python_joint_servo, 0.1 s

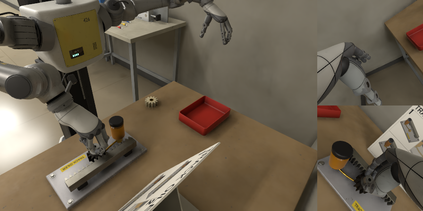R joints 105 89 -113 111 -98 38 -142, 576 -326 78, -1 0 -100, 98 19 -1, 17, tips 16 34 134, 25 67 135, 6 68 135, -11 46 60. L joints 58 84 -37 123 74 -80 54, 607 364 211, 0 0 -100, -100 0 0, 104, tips 9 10 133, 25 -112 135, 7 -113 135, -11 -113 131. Torso joints 620. Base. Camera 967 -546 542, -47 64 -61, 80 60 1
right.servo_j([1.833, 1.545, -1.973, 1.940, -1.705, 0.663, -2.473])
right.gripper.move(0.017)
right.move_thumb(0.016, 0.034, 0.134)
right.move_index(0.025, 0.067, 0.135)
right.move_middle(0.006, 0.068, 0.135)
right.move_ring(-0.011, 0.046, 0.060)
left.servo_j([1.016, 1.473, -0.639, 2.150, 1.289, -1.400, 0.942])
left.gripper.move(0.104)
left.move_thumb(0.009, 0.010, 0.133)
left.move_index(0.025, -0.112, 0.135)
left.move_middle(0.007, -0.113, 0.135)
left.move_ring(-0.011, -0.113, 0.131)
torso.move(0.620)
base.move(0.000, 0.000, 0.000)

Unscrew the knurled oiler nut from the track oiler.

right.servo_j([1.834, 1.550, -1.971, 1.938, -1.702, 0.657, -2.481])
right.gripper.move(0.002)
right.move_thumb(0.015, 0.049, 0.128)
right.move_index(0.024, 0.060, 0.133)
right.move_middle(0.006, 0.060, 0.132)
left.servo_j([1.016, 1.473, -0.640, 2.151, 1.288, -1.401, 0.942])
